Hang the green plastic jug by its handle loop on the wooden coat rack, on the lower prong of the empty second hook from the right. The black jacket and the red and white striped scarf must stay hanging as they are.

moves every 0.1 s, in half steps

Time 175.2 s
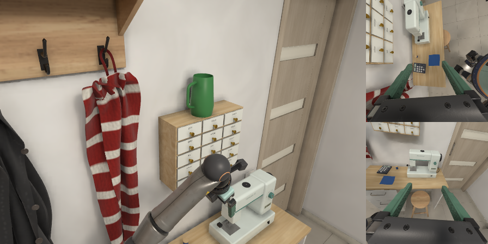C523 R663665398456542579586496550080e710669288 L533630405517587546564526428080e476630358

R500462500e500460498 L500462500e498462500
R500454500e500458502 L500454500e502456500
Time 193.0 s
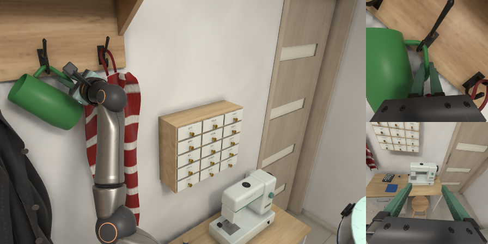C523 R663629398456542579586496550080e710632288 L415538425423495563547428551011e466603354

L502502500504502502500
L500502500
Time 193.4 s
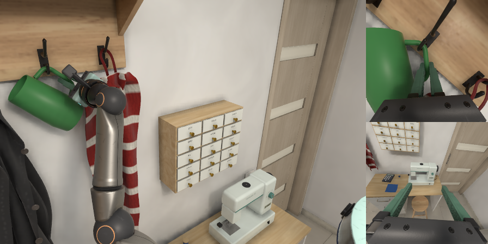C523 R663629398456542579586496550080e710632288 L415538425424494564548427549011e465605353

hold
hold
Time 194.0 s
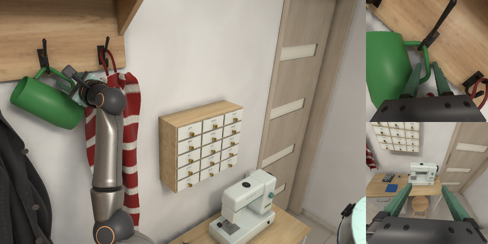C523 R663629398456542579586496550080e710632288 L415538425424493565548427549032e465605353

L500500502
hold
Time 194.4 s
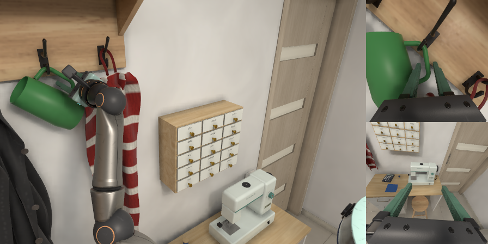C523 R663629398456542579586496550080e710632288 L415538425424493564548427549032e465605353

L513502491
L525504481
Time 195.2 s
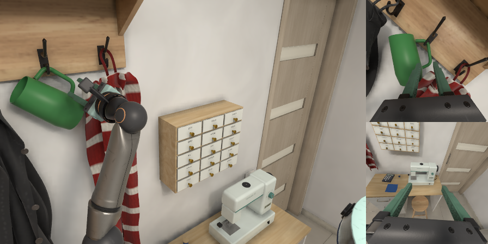C523 R663629398456542579586496550080e710632288 L430541408424493564548427548032e460611348

L548522433
L544520436
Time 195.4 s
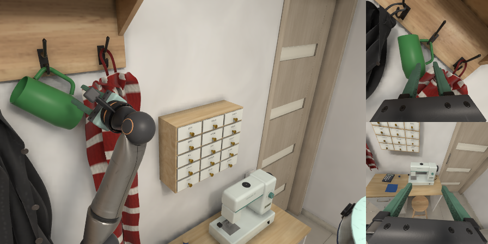C523 R663629398456542579586496550080e710632288 L436544401424493564548427548032e458614346

L535516450
L524510465498500500500
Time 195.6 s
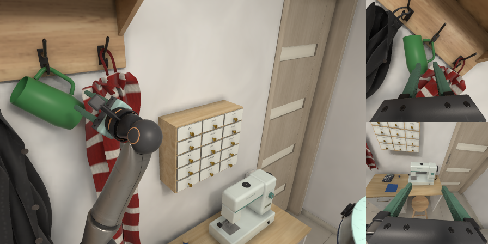C523 R663629398456542579586496550080e710632288 L439545396424493564548427548032e457615344

L513506481
hold
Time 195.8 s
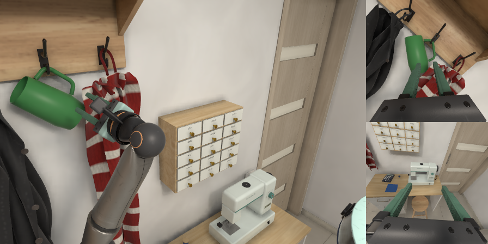C523 R663629398456542579586496550080e710632288 L440546394424493564548427549032e457615344

hold
hold
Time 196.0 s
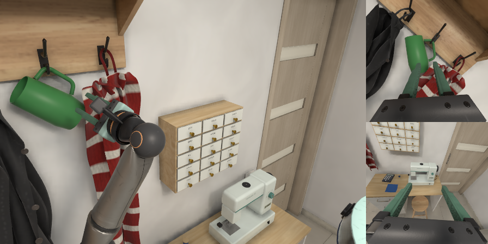C523 R663629398456542579586496550080e710632288 L440546394424493564548427549032e457615344

hold
hold
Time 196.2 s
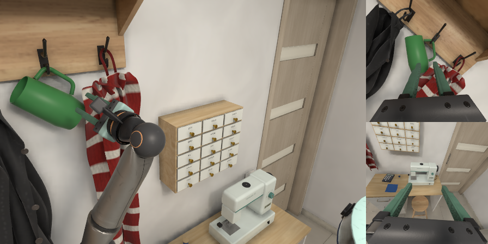C523 R663629398456542579586496550080e710632288 L440546394424493564548427549032e457615344

hold
hold
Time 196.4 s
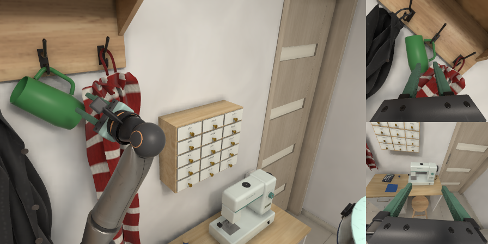C523 R663629398456542579586496550080e710632288 L440546394424493564548427549032e457615344

hold
hold
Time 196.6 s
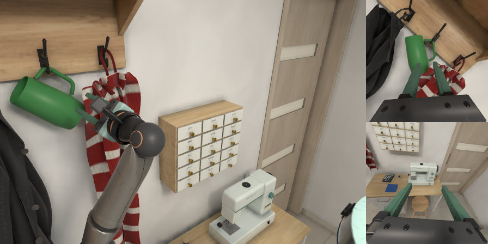C523 R663629398456542579586496550080e710632288 L440546394424493564548427549032e457615344

hold
hold
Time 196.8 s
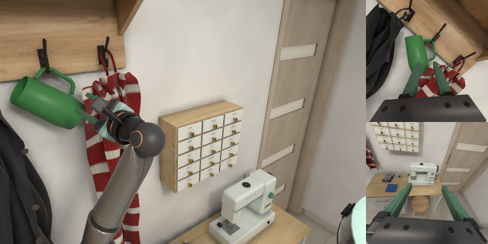C523 R663629398456542579586496550080e710632288 L440546394424493564548427549032e457615344

hold
hold
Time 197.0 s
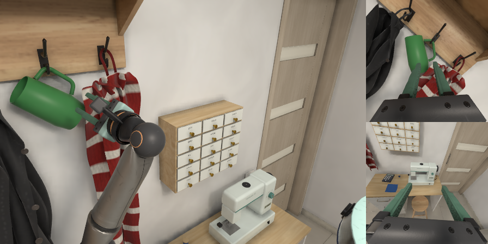C523 R663629398456542579586496550080e710632288 L440546394424493564548427549032e457615344

hold
hold
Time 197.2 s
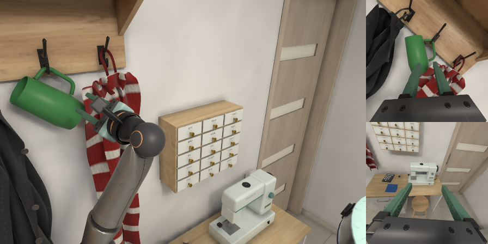C523 R663629398456542579586496550080e710632288 L440546394424493564548427549032e457615344

done
